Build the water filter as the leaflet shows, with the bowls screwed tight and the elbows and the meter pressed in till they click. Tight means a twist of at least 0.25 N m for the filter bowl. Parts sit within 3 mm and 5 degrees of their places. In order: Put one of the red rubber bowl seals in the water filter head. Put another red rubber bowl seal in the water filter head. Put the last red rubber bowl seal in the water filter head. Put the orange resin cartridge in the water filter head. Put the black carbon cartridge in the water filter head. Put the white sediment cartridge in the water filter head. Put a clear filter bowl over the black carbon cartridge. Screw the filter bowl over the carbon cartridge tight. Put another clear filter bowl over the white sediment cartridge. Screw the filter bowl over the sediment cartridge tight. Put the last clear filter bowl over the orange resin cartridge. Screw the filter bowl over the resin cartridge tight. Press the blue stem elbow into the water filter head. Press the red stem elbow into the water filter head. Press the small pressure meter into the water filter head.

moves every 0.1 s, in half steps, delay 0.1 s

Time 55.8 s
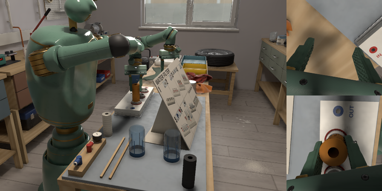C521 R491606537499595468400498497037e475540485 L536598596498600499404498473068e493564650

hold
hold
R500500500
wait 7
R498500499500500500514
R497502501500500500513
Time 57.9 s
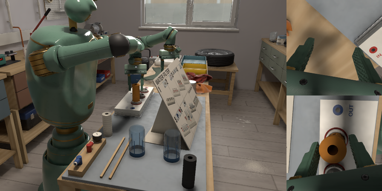C521 R491602538498595468400497497050e475537486 L537598596498600499404498473068e493564650

R490434492500496500500
R486438456500492500500
R483448420500488500500
R478456399500486500500
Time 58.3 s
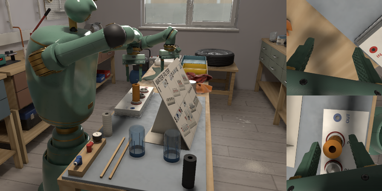C521 R489591532500595468400498492050e472530482 L536598597498600498404498473068e493564650

R477460393500484500506
R477464393497482501500
R479468393497480501500
R485470391499480502500
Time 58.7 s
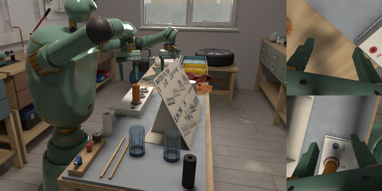C521 R484582507506595468403498477056e459521454 L536598596498600498404498473068e493564650

R492474386499480502500
R501478386497478501500
R509482384497476501500
R521490384497476501500
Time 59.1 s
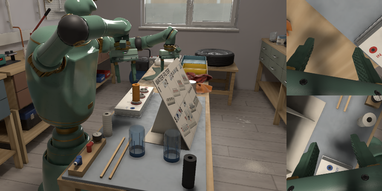C521 R484577482510595470408498461056e441520435 L536598596498600499404498473068e493564650

R529496386498476499500
R532498388498476499500
R532498388498476499500
R535498387498474499500
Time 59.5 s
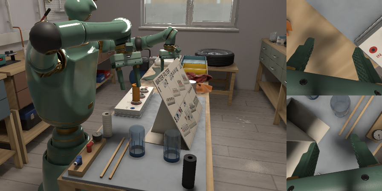C521 R490576458516595472416498445056e426526423 L536598596498600499404498473068e493564650

R537500388497474501500
R542508391497476501500
R549518395498478499500
R555526400498478499500
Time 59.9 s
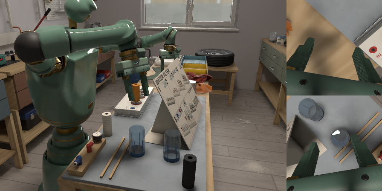C521 R499578435520595476428497431056e421532419 L536598596498600499404498473068e493564650

R563532407498478499500
R570538415498478499500
R575542423498480499500
R575544423497482496500
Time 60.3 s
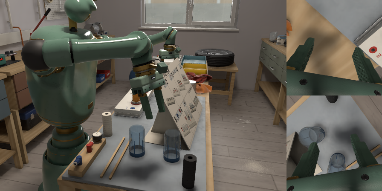C521 R514586416523595479440497420056e428537420 L536598596499600499404498473068e493564650

R571542425497482496500
R567546428498484499500
R563550436498488499500
R544548458497492496500
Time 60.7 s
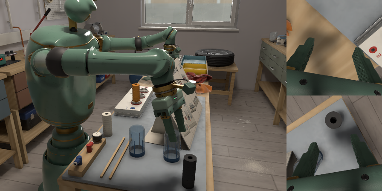C521 R527594403525595482449497414056e439542424 L536598596499600499404498473068e493564650

R524542477497494496500
R509524489
R502508496
hold
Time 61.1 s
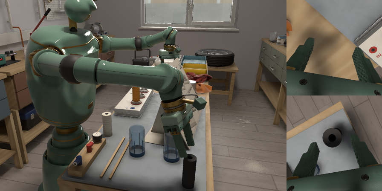C521 R532602398527595482452497412056e447548429 L536598596498600499404498473068e493564650

R500500500
hold
R500502500
R506518501
R512536500
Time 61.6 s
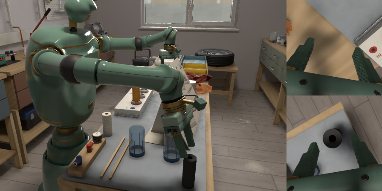C521 R532602398527595482452497412056e447548429 L536598596498600499404498473068e493564650

R514548496
R513552498
R505542498
R502528501
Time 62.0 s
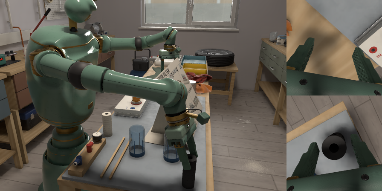C521 R535614398527595482452497412056e452555433 L537598596498600499404498473068e493564650

R498514499
hold
hold
hold
R500498500500500500472
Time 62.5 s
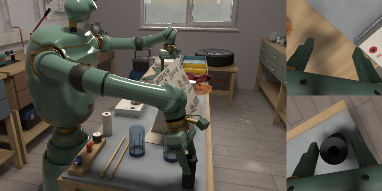C521 R535616398527595482452497412056e452556433 L536598596498600499404498473068e493564650

hold
hold
hold
hold
hold
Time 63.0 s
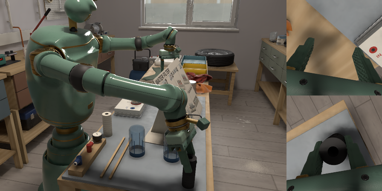C521 R535616397527595482452497412036e453556433 L536598596498600499404498473068e493564650

R495482502
R487464502
R467454507
R448458512
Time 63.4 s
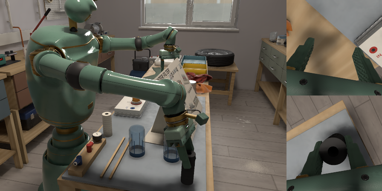C521 R534611398527594482452497412036e451554431 L537598596498600499404498473068e493564650

R443474512
R455490512
R476498507e477488487
hold
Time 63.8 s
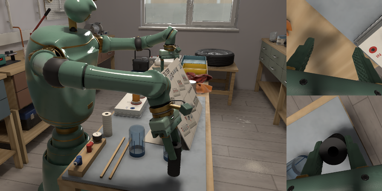C521 R523607400527594482452497412036e436548422 L536598596498600499404498473068e493564650

hold
hold
B500501500
B500509500
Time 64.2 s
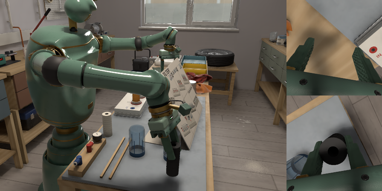C521 R523607400527595482452497412036e436547422 L536598596498600499404498473068e493564650

B501521500
B502527500
B501523500
hold
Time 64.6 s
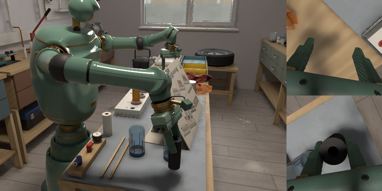C521 R526606411527595482452497412036e439547431 L540599607498600498404498473068e495564659

hold
hold
hold
hold
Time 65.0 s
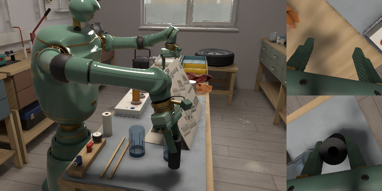C521 R526607410527595482452497412036e439547431 L539598606498600499404498473068e496564659

hold
hold
hold
hold
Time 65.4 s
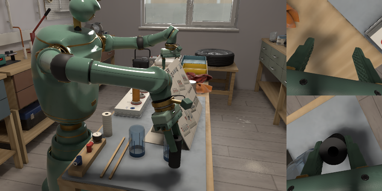C521 R526607410527595482452497412036e439547432 L539598606498600499404498473068e496564660

hold
R500478500 L514492496
R500454500 L532484492
R500432500 L546478487
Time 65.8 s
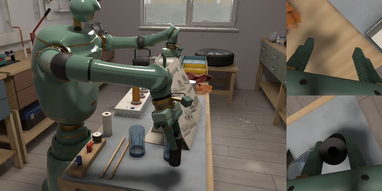C521 R526602410527595482452497412036e439545432 L543597605498600499404498473068e497563657

R500422500 L554476484
R499430502 L551476487
R499448502 L537482491
R499470502 L518490496
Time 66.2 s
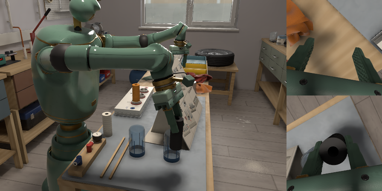C521 R526589410527595482452497412036e439540433 L552593603498600499404497473068e501560649

L505496498
hold
hold
R498500499 L497500501
R498512499e500516496 L499512502e501500507
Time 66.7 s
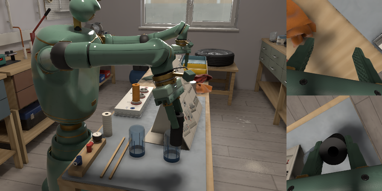C521 R526587410527595482452497412036e440539434 L554592602498600499404498473068e502559647

R498530499e501538489 L501530503e504504514
R501546498e502556485 L502546501e505514516
R501550498501500503500e502558485 L501550498499500502500e506520515
R500544500e501554487 L500544500e507522513
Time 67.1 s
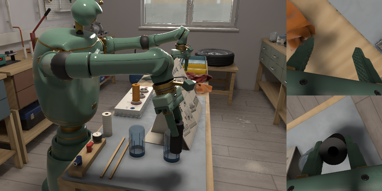C521 R526594410527595482452497412036e440546432 L554600602498600499404498473068e503561649

R497536501500500500500e497552485 L499536502500500500500e507526513
R497530501e495550484 L497530501e507524513
R496522503e497552485 L495522502e507520513
R496506503501500498500e497534489 L496506503e501506510
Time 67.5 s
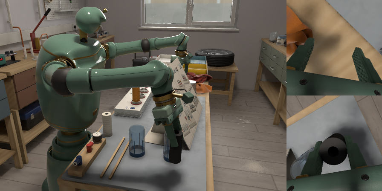C521 R526603410526595482452497412036e439561428 L554609602498600499404498473068e505567653

L497496501
R496494500
L497502501500500500500
hold
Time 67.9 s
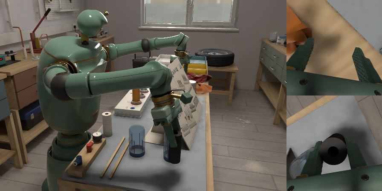C521 R526603410527595483452498412036e439562427 L554608603498600499404498472068e505567653

R501496503
R501476507
R500452512
R503426520498494499500
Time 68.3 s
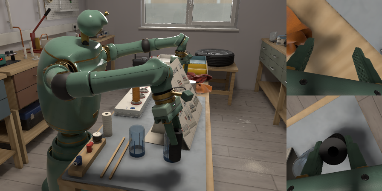C521 R526598411527595483452498412036e440560428 L554608603498600499404498472068e505567653

R503408531498484499500
R504400546499472502500
R505400557501464503500
R506408572500456500500
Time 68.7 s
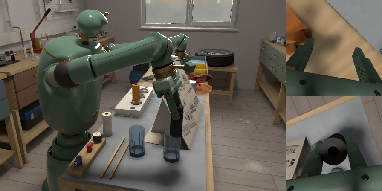C521 R527580419529595486466497406036e441553430 L554608603498600499404498472068e505567653

R502420583500450500500
R499430593500446500500
R496438603502442501500
R495444605502440501500
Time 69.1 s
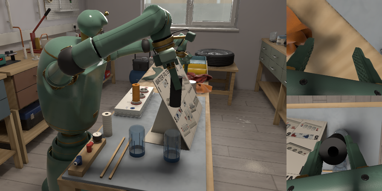C521 R527563437532595498504497400036e444543435 L554608603498600499404498472068e505567653

R497444605500436500500
R497444608500434500500
R497444608502434501500
R495444605502436501500
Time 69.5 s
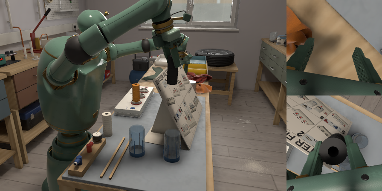C521 R526550462528595515555497417036e450534445 L554608603498600499404498472068e505567653

R493446604500434500500
R488456608501436498500
R484468612503440499500
R477488613502442501500
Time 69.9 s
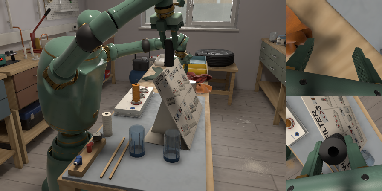C521 R525541482519595525585497447036e455528455 L554608603498600499404498472068e505567653

R471506614500444500500
R468524608500450500500
R464536603502454501500
R462540598502462501500
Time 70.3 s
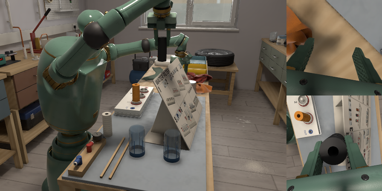C521 R518544509506595531599497489036e461528462 L554608603498600499404498472068e505567653

R463544596502472501500
R463550596500484500500
R463554592
R462562586
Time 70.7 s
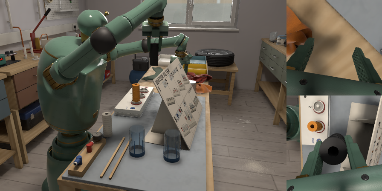C521 R511554527501595531600498503036e465532464 L554608603498600499404498472068e505567653

R461570579503500499500
R463580575
R468586569
R469590565
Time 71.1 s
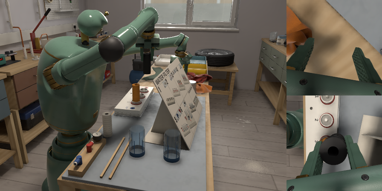C521 R503570544501595531600497504036e471540466 L554608603498600499404498472068e505567653

R465588559
R467588551
R475586541
R485572526
